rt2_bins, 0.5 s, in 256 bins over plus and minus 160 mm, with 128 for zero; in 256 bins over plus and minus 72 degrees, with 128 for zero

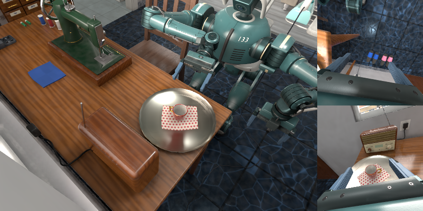R 493 21 907, 94 16 -29, 17 -99 0, 106. L 426 342 805, 0 0 -100, 0 100 0, 110. Camera 984 277 1467, -47 -38 -80, -65 76 1

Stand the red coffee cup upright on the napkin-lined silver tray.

1 128 128 128 128 128 128 10 128 128 128 128 128 128 0
